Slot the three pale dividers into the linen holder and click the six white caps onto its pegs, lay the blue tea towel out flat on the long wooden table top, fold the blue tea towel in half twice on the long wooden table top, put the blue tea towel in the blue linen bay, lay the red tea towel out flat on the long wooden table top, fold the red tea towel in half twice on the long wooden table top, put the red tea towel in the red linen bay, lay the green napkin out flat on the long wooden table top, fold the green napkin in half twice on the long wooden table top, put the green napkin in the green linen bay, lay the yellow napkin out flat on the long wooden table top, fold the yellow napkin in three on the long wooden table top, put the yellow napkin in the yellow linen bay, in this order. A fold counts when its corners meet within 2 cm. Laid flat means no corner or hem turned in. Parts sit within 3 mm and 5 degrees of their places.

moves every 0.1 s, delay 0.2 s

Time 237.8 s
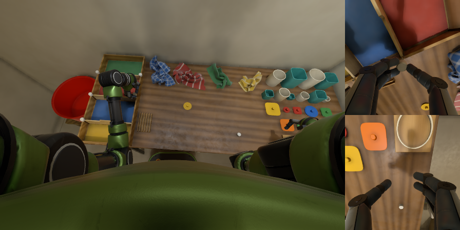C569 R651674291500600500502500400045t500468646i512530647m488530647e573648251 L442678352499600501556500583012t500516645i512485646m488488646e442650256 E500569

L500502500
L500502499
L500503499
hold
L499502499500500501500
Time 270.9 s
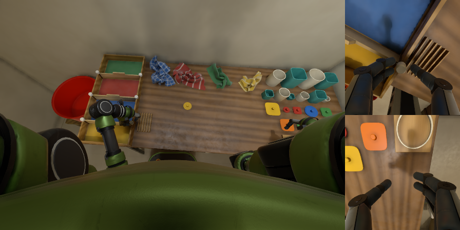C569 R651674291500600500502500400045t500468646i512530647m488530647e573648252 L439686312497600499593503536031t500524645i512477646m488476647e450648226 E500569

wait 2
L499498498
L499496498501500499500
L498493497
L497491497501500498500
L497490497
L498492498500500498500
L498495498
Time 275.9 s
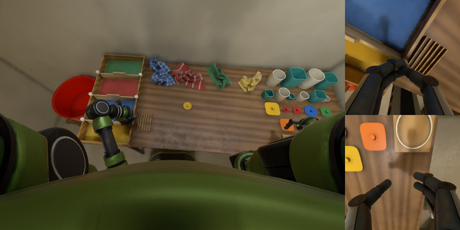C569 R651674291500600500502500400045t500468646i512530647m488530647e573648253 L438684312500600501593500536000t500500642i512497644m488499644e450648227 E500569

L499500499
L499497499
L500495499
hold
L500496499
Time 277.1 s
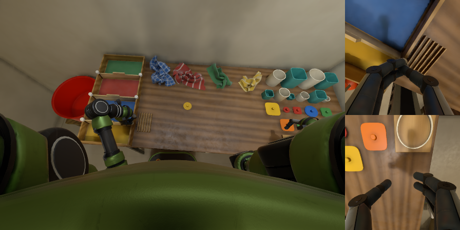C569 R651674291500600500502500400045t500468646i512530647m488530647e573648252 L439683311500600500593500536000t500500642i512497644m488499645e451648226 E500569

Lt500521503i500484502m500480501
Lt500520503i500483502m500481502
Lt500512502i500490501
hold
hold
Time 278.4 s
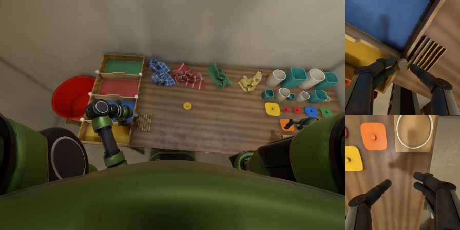C569 R651674291500600500502500400045t500468646i512530647m488530647e573648252 L439683311500600500593500536030t500524646i512478646m488477647e451648226 E500569

L501509499
L500506499
hold
hold
hold
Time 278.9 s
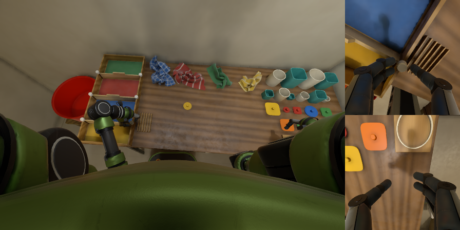C569 R651674291500600500502500400045t500468646i512530647m488530647e573648252 L439687311500600500593500536030t500524646i512478646m488477647e451648225 E500569

hold
Lt500495500i500505500m500505500
hold
Lt500495500i500505500m500505500
Lt500495500i500505500m500505500
Lt500495500i500505500m500505500
Lt500495500i500505500m500505500
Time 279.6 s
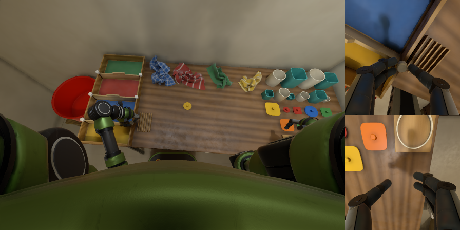C569 R651674291500600500502500400045t500468646i512530647m488530647e573648252 L439687311500600500593500536021t500520646i512482646m488482647e451648225 E500569

Lt500500499i500505500m500505500
Lt500498499i500501500m500501500
Lt500496499i500501499m500502499
Lt500495499
hold
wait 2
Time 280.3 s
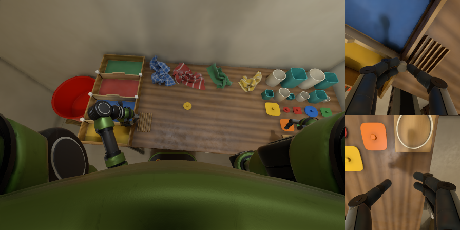C569 R651674291500600500502500400045t500468646i512530647m488530647e573648252 L439687311500600500593500536014t500517646i512486647m488485647e451648225 E500569

L499499500
L499498500
L499497500
L499496500
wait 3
L499498499
hold
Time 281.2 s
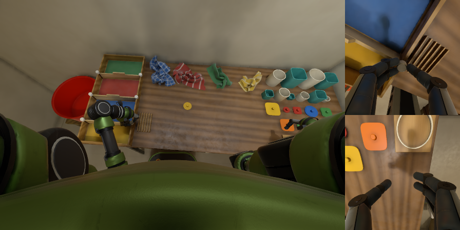C569 R651674291500600500502500400045t500468646i512530647m488530647e573648252 L439686311500600500593500536015t500517646i512486646m488484647e451648225 E500569

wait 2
L499498499
hold
L499497499
L499497499
L499496499
Lt500498499i500501500m500504499
Lt500498499m500502499
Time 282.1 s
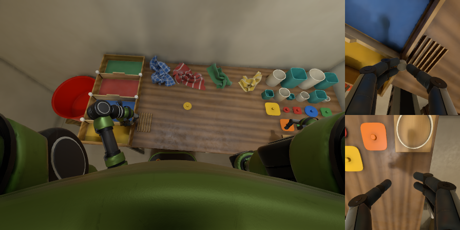C569 R651674291500600500502500400045t500468646i512530647m488530647e573648252 L439685311500600500593500536013t500516646i512486646m488485647e451648225 E500569

Li500501500
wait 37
Lt500501500i500498500m500498500
Lt500506501i500494501m500494501
Lt500510501i500490501m500491501
Lm500492501
Li500494500m500494500
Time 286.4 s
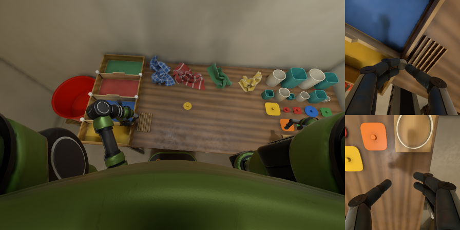C569 R651674291500600500502500400045t500468646i512530647m488530647e573648252 L439685311500600500593500536012t500515645i512486646m488486646e451648225 E500569

hold
Lt500501500
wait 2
L499497499t500499500i500501500
L499493500t500494498i500505499m500504499
L500487501t500496500i500504500m500503500
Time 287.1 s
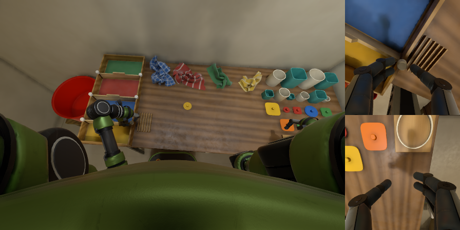C569 R651674291500600500502500400045t500468646i512530647m488530647e573648252 L439685311500600500593500536030t500524646i512477647m488477647e451648225 E500569

L502482503t500495498i500504499m500504499
L508481510500502500500t500489497i500508498m500509498
L515483519500504500500t500499500i500501500m500501500
L524488530500506500500t500497499i500504499m500503499
L531493539500507499500t500506502i500496501m500497501
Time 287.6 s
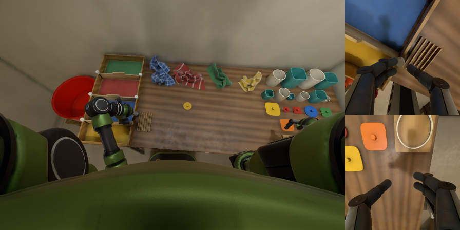C569 R651674291500600500502500400045t500468646i512530647m488530647e573648252 L440679313500600500594500535014t500514643i512484645m488483645e450648227 E500569

L537496544500508499500i500497501m500498501
L540497547501509499500
L542497547501509500500t500502501
L542497548501509500500
L541497549500509499500
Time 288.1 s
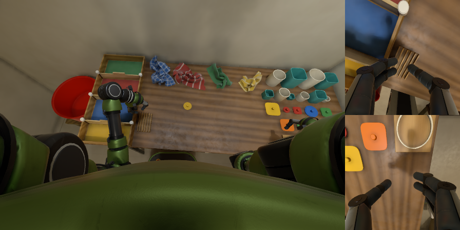C569 R651674291500600500502500400045t500468646i512530647m488530647e573648252 L453677328500600500597500525021t500519645i512482646m488482646e444650241 E500569

L540498550500509499500
L539499551501510499500
L538501551501510499500
L538505552501512499500
L538509553501513499500
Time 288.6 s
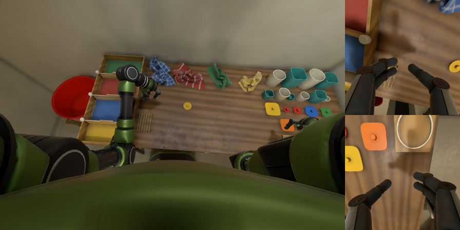C569 R651674291500600500502500400045t500468646i512530647m488530647e573648252 L469677348500600500599500513022t500520646i512481647m488481646e444649262 E500569

L537512554501514500500
L536514554501514500500
L535515553501514500500
L535515552501514499500
L533514549501514499500
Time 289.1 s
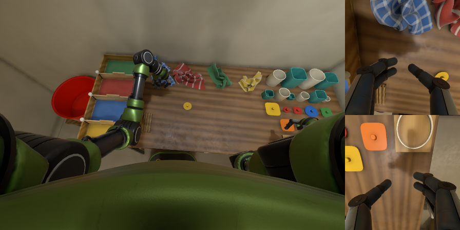C569 R651674291500600500502500400045t500468646i512530647m488530647e573648251 L483681369500600500600500495022t500520646i512481647m488481646e450642284 E500569

L531512546501513499500
L525509536501510500500
L518506526501508500500
L510503515
hold
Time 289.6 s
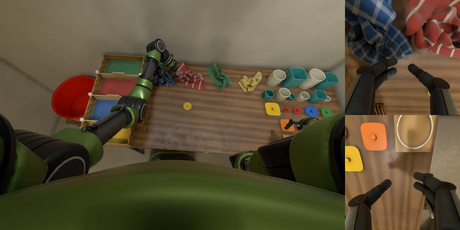C569 R651674290500600500502500400045t500468646i512530647m488530647e573648251 L496686386500600500598500479022t500520646i512481647m488481646e457628305 E500569

hold
hold
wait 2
L499502499
L499506500
L499513500500501500500
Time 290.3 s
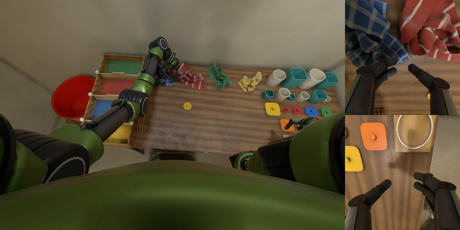C569 R651674290500600500502500400045t500468646i512530647m488530647e573648251 L498687389500600501597500476022t500520646i512481647m488481646e459624310 E500569

L499519501500502500500
L500524501
L500526501500503500500
L501524500
L500520500
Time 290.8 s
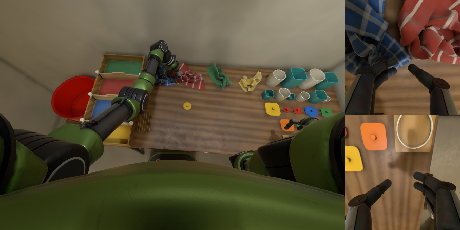C569 R651674290500600500502500400045t500468646i512530647m488530647e573648251 L498693390500600500597500474022t500520646i512481647m488481646e460622311 E500569

L500516499
L499512500
L499509499
L498506499
hold
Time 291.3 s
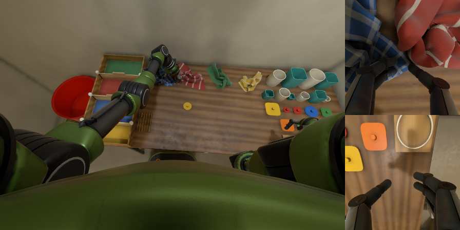C569 R651674290500600500502500400045t500468646i512530647m488530647e573648251 L498701390500600500596500472022t500520646i512481647m488481646e461617315 E500569

hold
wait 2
Lt500496500i500504500m500503500
Lt500495500i500505500m500504500
Lt500495500i500505500m500504500
Lt500495500i500505500m500504500
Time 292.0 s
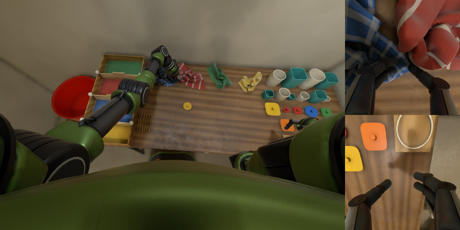C569 R651674291500600500502500400045t500468646i512530647m488530647e573648251 L498702391500600500596500472021t500519646i512482647m488482646e461616317 E500569

Lt500495500i500505500m500504500
Lt500495500i500505500m500504500
Lt500495500i500505500m500504500
Lt500495500i500505500m500504500
Lt500495500i500505500m500504500
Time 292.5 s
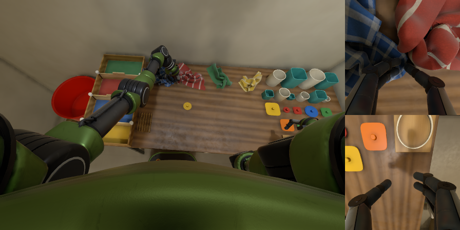C569 R651674290500600500502500400045t500468646i512530647m488530647e573648251 L498702391500600500596500472006t500511645i512489647m488488646e461616316 E500569

Lt500495500i500505500m500505500
Lt500495500i500506500m500505500
Lt500494500i500507499m500505500
Lt500499499i500503499m500506500
Lm500507499
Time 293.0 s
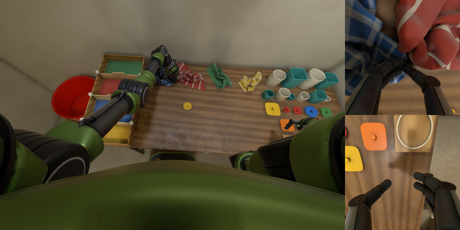C569 R651674290500600500502500400045t500468646i512530647m488530647e573648251 L498702391500600501596500472000t500506646i512493648m488493647e461616316 E500569

L498499498500499500500t500492497i500508497m500505498
L498494498t500486494i500512495m500508495
L496487498500497500500t500480491i500516493m500512493
L494479500500495499500t500480490i500517492m500513493
L493473500500493499500t500482490
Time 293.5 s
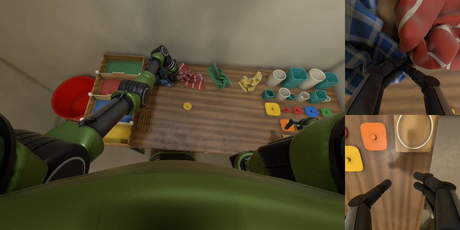C569 R651674291500600500502500400045t500468646i512530647m488530647e573648251 L498702391500600500596500473000t500506647i512495648m488495647e461617316 E500569

L492469501500492499500
L490467501500490500500i500516492
L488464503500488500500
L485462503500484500500
L484459504500480500500
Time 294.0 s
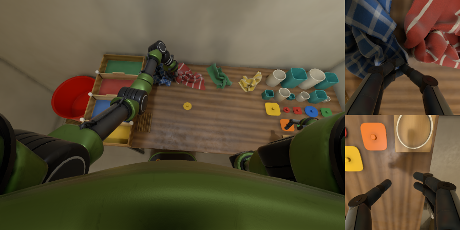C569 R651674290500600500502500400045t500468646i512530647m488530647e573648251 L496692391500600501598500481000t500502645i512495648m488497646e458623311 E500569

L482457503500477500500
L483458503500477500500
L487469502500483500500t500486492
L492481501
Lt500504501i500499500m500498501
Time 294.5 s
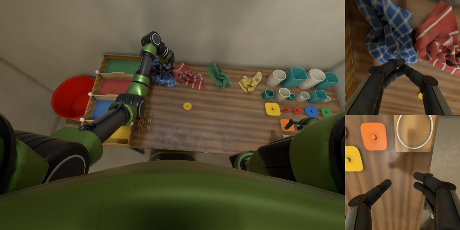C569 R651674290500600500502500400045t500468646i512530647m488530647e573648251 L490677393500600501600500507000t500501644i512497647m488497646e455627307 E500569

hold
hold
Lt500497499i500503498m500503499
Lt500495497i500504497m500504498
Li500504498
Lt500494497i500505498m500504498
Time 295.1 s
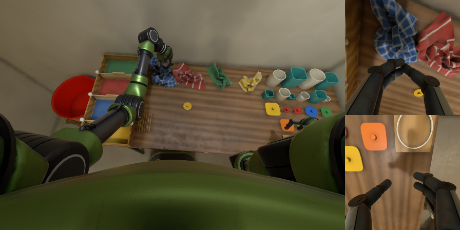C569 R651674290500600500502500400045t500468646i512530647m488530647e573648251 L488672393500600501599500515000t500504645i512497647m488496646e454628306 E500569

Lt500490495i500508496m500508496
Li500509496
Lt500491496i500508497
Lt500491496i500508497
Lt500492496i500507496m500507497
Lt500494497i500505497m500505498
hold
Lt500493496i500506497m500506497
Li500507497
Lt500492496m500507497
Lt500490495i500509496m500508496
hold
Li500508496
Lt500491496m500508497
hold
Lm500507497
Lt500494497i500505497m500505497
Lt500495498i500505498m500504498
Lt500494497m500505497
Lt500493496i500507497m500507497
Lt500493497i500506497m500506498
Lt500493497i500507497m500506498
Lm500507497
Lt500495498i500505498m500505498
Lt500496498i500504498m500504498
Lm500503498
Lt500496498
Lt500495498i500505498m500505498
Lt500493497i500506497m500506498
hold
Lt500496498i500505498m500504498
Lt500497498i500504498
hold
Lt500494498i500505498m500505498
Lt500492496i500507497m500507497
hold
Lt500496498i500504498m500504498
Lt500495498i500505498
Lm500505498
hold
Lt500496498i500505498m500504498
Li500504498
hold
Li500505498
Lt500495497i500505497m500505498
hold
Lt500494497i500506497m500506498
Lt500491495i500508496m500508496
hold
Lt500491496
Lt500490495i500509496m500508496
R499502499 L499502498
R499509499e500509500 L499509498t500491496i500508497m500507497e500508501
R499518499e499518500 L499518498t500492496e500517501
R499525499e499526500 L499526499i500507497m500506497e500525501
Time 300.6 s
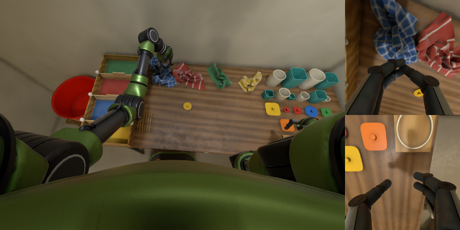C569 R651675290500600500502500400045t500468646i512530647m488530647e573648251 L488672393500600501599500515000t500502644i512498646m488498646e454628306 E500569

R499527499e500529500 L499528499t500495498i500505498m500505498e500528501
R499524499e501528501 L499525500e500527502
R499516499 L499516499
Lt500496498i500504498m500504498
L499502499m500503498
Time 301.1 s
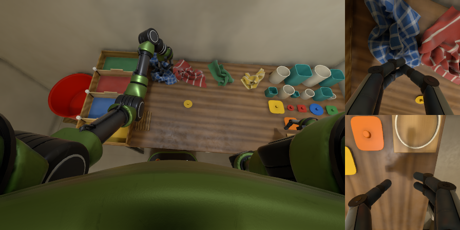C569 R649679292500600500501500400045t500468646i512530647m488530647e571652254 L487677397500600501599500514000t500502644i512497646m488497646e453631309 E500569

hold
Lt500495498m500504498
Lt500494497i500506497m500506498
hold
Lm500505498
Lt500495498i500505498
Lt500496498i500504498m500504498
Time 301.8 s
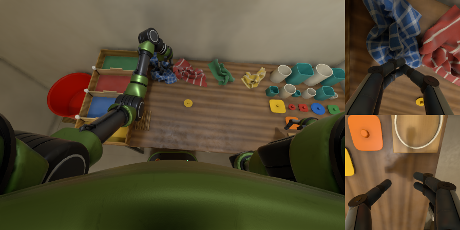C570 R652677291500600500502500400045t500468646i512530647m488530647e574651251 L489676393500600501599500516000t500502644i512497646m488497646e455631306 E500569

L501500498500502500500t500504500i500496500m500496500
L503501497500506500500t500517501i500483500m500486500
L506503496500511500500t500525501i500478500m500480500
L508505495500516500500t500522502i500479501m500479501
L510506494500520500500t500513500i500487500
L512506493500523500500m500492500
L513506493500524500500t500502500m500496500
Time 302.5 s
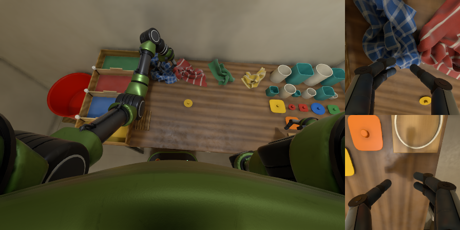C570 R652677291500600500502500400045t500468646i512530647m488530647e574651251 L491677392500600501600500504032t500526646i512476647m488478646e456630307 E500569

L513506492500524500500
L513506492500524499500
L512508492500523499500
L510512493500521500500
L509516495500518500500
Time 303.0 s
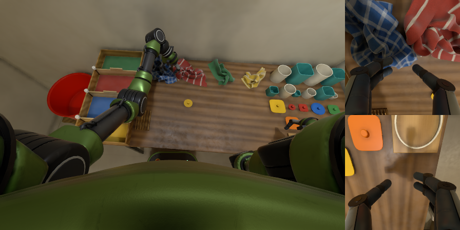C570 R652678291500600500502500400045t500468646i512530647m488530647e574651251 L496680390500600501596500472040t500529646i512472646m488472647e459627310 E500569

L506523496500513500500
L504527498
L501526499500504500500
L499523499
L498518499
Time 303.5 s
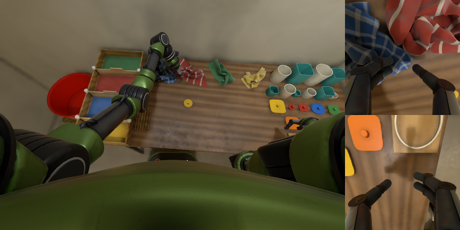C570 R652678291500600500502500400045t500468646i512530647m488530647e574651251 L499687389500600501589500454040t500529646i512472646m488472647e461623313 E500569

L499513499
L499509499
L500506499
hold
hold
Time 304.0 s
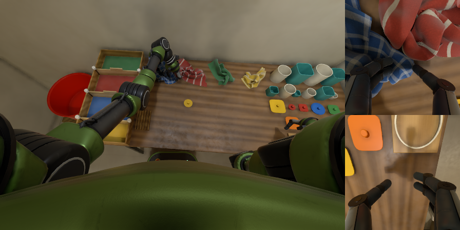C570 R652677291500600500502500400045t500468646i512530647m488530647e574651251 L499694389500600501588500453040t500529646i512472646m488472647e462621314 E500569

hold
Lt500499500m500501500
Lt500495500i500504500m500505500
hold
Lt500495500i500504500m500505500
Lt500495500i500504500m500505500
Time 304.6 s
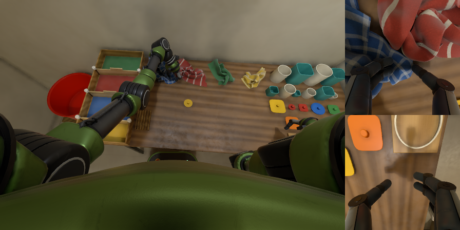C570 R652678291500600500502500400045t500468646i512530647m488530647e574651251 L499694389500600501588500453036t500527645i512474646m488474646e462621315 E500569

Li500504500m500505500
Lt500496500i500504500m500505500
Lt500496500i500504500m500505500
Lt500496500i500504500m500505500
Lt500496500i500504500m500505500
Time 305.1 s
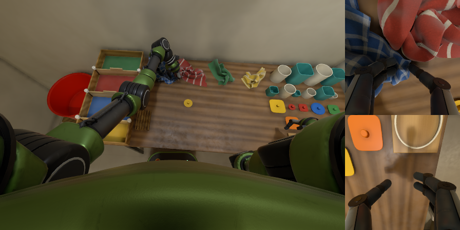C570 R652677291500600500502500400045t500468646i512530647m488530647e574651251 L499694389500600501588500453023t500520645i512480646m488481646e462621315 E500569

Lt500496500i500504500m500505500
Lt500496500i500504500m500505500
Lt500496500i500504500m500505500
Lt500496500i500504500m500505500
Lt500496500i500504500m500505500
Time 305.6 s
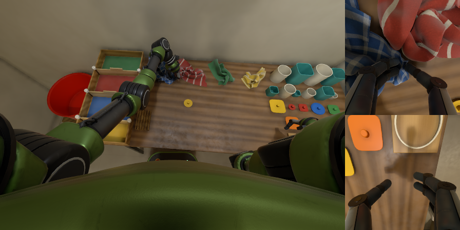C570 R652678291500600500502500400045t500468646i512530647m488530647e574651251 L499694389500600501588500453011t500514645i512485646m488487646e462621315 E500569

Li500504500m500505500
L498499499t500496500i500504500m500505500
L498497498i500505500m500505500
L498494498t500496500i500505500m500505500
L497490498t500496500i500505500m500505500
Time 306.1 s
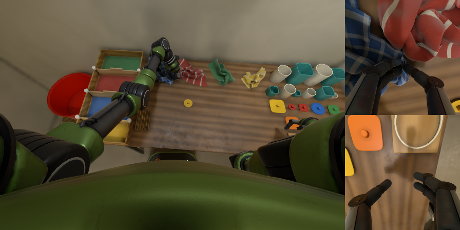C570 R652678291500600500502500400045t500468646i512530647m488530647e574651251 L499694389500600501588500453002t500510645i512490647m488493647e462621315 E500569

L497487499t500495500i500506500m500505500
L497485499t500494499i500507499m500505499
L497485499t500497499i500505499m500504498
L497485499t500493497i500506497m500508497
L497487500t500491496i500507496m500509496
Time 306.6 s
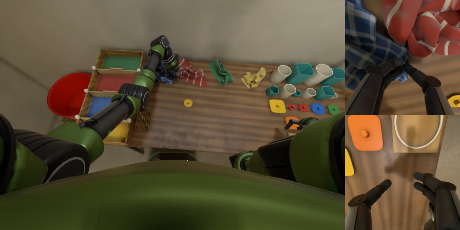C570 R652677291500600500502500400045t500468646i512530647m488530647e574651251 L499690389500600501588500453000t500509647i512494648m488495649e461622313 E500569

L498489500
L499491500i500507497
L499493499
hold
hold
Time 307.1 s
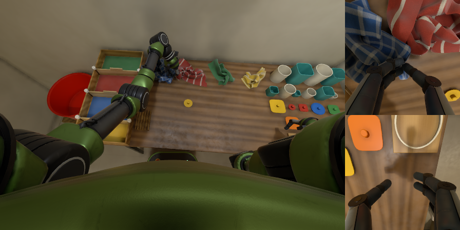C570 R652677291500600500502500400045t500468646i512530647m488530647e574651251 L498686389500600501588500453000t500509647i512494647m488496648e461623313 E500569

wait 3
L498497499500498500500
L496495500500497500500
L493491502500494500500
L490487504500491500500
L488484505500489499500
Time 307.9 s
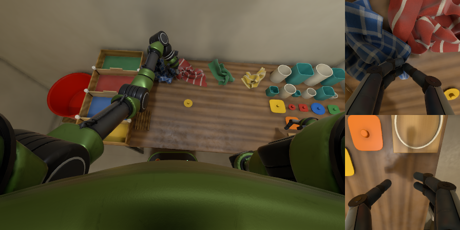C570 R652678291500600500502500400045t500468646i512530647m488530647e574651251 L498685389500600501589500454000t500509647i512494648m488496648e461623313 E500569

L487481505500487499500
L486481506500486500500
L485481506500486500500
L486482506500487500500
L487484505500488500500
